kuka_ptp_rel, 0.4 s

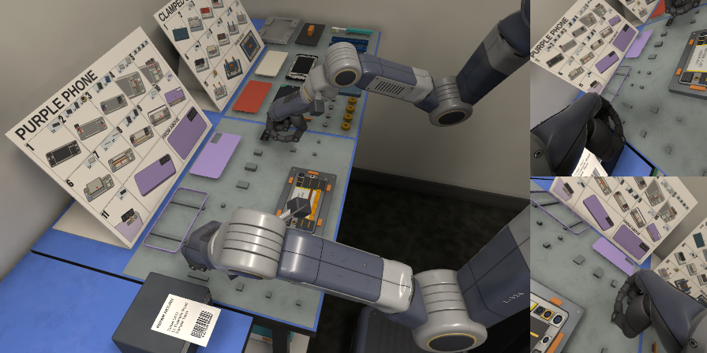R joints 33 28 -55 97 8 -79 26, 530 -143 50, -1 0 -100, 100 1 -1, 0, tips 18 39 106, 20 50 107, 6 44 65, -10 42 57, -22 41 52. L joints 13 27 3 91 26 -91 -42, 531 231 71, 0 0 -100, -84 54 0, 0, tips 18 -40 106, 19 -51 107, 7 -44 64, -10 -43 57, -22 -41 52. Torso joints 581. Base. Camera 346 537 636, 23 -67 -71, -95 -30 -3

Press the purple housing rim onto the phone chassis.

R: PTP_REL {A1 0.20, A2 0.88, A3 0.73, A4 -1.43, A5 1.05, A6 0.87, A7 -0.97}
